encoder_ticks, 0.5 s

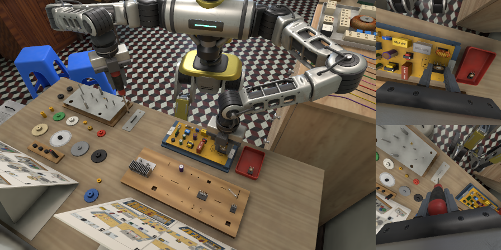R joints 96 67 -76 128 -76 104 -155, 328 -249 188, 0 0 -100, -61 79 0, 29. L joints 93 37 -106 109 88 -76 60, 403 125 32, 0 0 -100, 21 98 0, 29. Torso joints 368. Base. Camera 838 124 673, -61 -17 -77, -24 97 -2
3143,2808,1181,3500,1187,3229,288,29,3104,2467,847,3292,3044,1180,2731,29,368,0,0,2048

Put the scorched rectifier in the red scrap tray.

3144,2808,1181,3500,1187,3229,289,0,3110,2474,851,3294,3050,1174,2725,0,368,0,0,2048
